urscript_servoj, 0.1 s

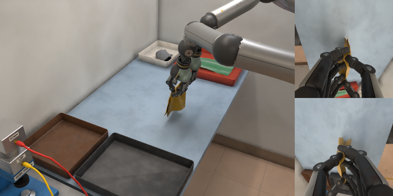R joints 109 7 -127 74 -54 18 -20, 668 -52 181, 19 5 -98, -98 0 -19, 0, tips 0 -11 144, 23 -6 144, 0 7 148, -23 -2 146. L joints 99 11 -108 68 -70 6 -31, 669 50 182, 18 -6 -98, 98 0 18, 1, tips 0 11 144, 23 5 144, 0 -7 148, -23 3 145. Torso joints 780. Base. Camera 246 1126 933, 39 -73 -56, -88 -47 0
servoj([1.8948, 0.1242, -2.2179, 1.2878, -0.9365, 0.3112, -0.3437]) # right
rq_move(254) # right
set_thumb([0.000, -0.011, 0.144]) # right
set_index([0.023, -0.006, 0.144]) # right
set_middle([0.000, 0.007, 0.148]) # right
set_ring([-0.023, -0.002, 0.146]) # right
servoj([1.7195, 0.1836, -1.8801, 1.1841, -1.2147, 0.1107, -0.5443]) # left
rq_move(254) # left
set_thumb([0.000, 0.011, 0.144]) # left
set_index([0.023, 0.005, 0.144]) # left
set_middle([0.000, -0.007, 0.148]) # left
set_ring([-0.023, 0.003, 0.145]) # left
set_torso([0.780])
set_base([0.000, 0.000, 0.0000])

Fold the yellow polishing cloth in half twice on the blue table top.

servoj([1.8793, 0.1124, -2.2253, 1.2714, -0.9316, 0.2926, -0.3390]) # right
rq_move(255) # right
set_thumb([0.000, 0.000, 0.139]) # right
set_index([0.023, -0.007, 0.144]) # right
set_middle([0.000, -0.002, 0.144]) # right
set_ring([-0.023, -0.007, 0.144]) # right
servoj([1.7079, 0.1687, -1.8936, 1.1611, -1.2019, 0.0957, -0.5525]) # left
rq_move(255) # left
set_thumb([0.000, 0.001, 0.139]) # left
set_index([0.023, 0.006, 0.144]) # left
set_middle([0.000, 0.003, 0.144]) # left
set_ring([-0.023, 0.004, 0.144]) # left
set_base([0.000, 0.000, 0.0002])
